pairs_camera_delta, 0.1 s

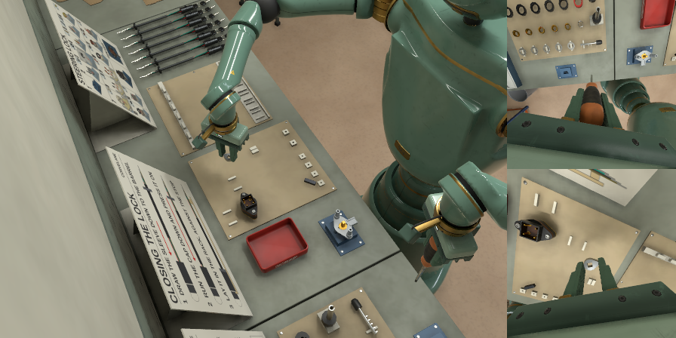R -68 -40 1275, 3 56 82, -88 -38 29, 25. L 335 152 893, 5 56 82, -12 -82 57, 29. Base. Camera 1919, -5 -57 -82

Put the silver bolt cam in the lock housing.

R: position x=+48 y=+22 z=-26 rotation rx=-0.4 ry=-5.1 rz=-7.4 grip=-25 | L: position x=+0 y=+0 z=+0 rotation rx=-0.1 ry=-0.1 rz=+0.0 grip=-29 | base forward=+0 left=+0 turn_left=+0.0
